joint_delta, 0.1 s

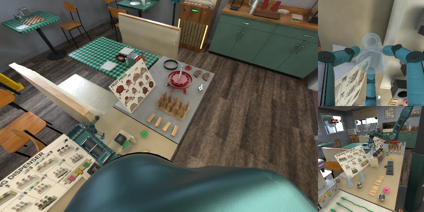R joints -29 20 90 -12 -71 -162, 506 215 188, 1 0 -100, -98 -20 -1, 50, tips 0 -33 152, 30 17 152, -29 17 152. Torso joints 839. Base. Head -25 55. Camera 95 -30 924, 52 -24 -82, -42 -91 0

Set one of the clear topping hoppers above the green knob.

R502525563476400520485t500511497i485492495m512493496 B500500500
